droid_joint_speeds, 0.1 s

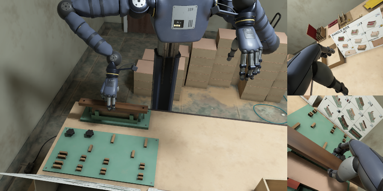R joints 41 90 -88 134 8 -54 97, 355 -373 124, 2 -2 -100, 96 -28 2, 34, tips 15 23 124, 23 72 125, 6 73 125, -10 42 56, -22 42 51. L joints 78 14 -44 97 40 -115 51, 576 61 463, 0 0 -100, -100 0 0, 96, tips 15 12 123, 21 -106 124, 4 -106 125, -13 -107 122, -28 -104 102. Torso joints 791. Base. Camera 1207 -367 902, -75 13 -65, 14 99 3

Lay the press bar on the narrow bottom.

[-0.17, 0.06, -0.14, 0.16, -0.38, -0.08, 0.28, 0.80, 0.000, 0.000, 0.000, 0.000, 0.000, 0.000, 0.000, 0.000, 0.000, 0.000, 0.000, 0.000, 0.000, 0.000, 0.000, 0.00, 0.00, 0.00, 0.00, 0.00, 0.00, 0.00, 0.00, 0.000, 0.000, 0.000, 0.000, 0.000, 0.000, 0.000, 0.000, 0.000, 0.000, 0.000, 0.000, 0.000, 0.000, 0.000, 0.000, 0.000, 0.000, 0.00]
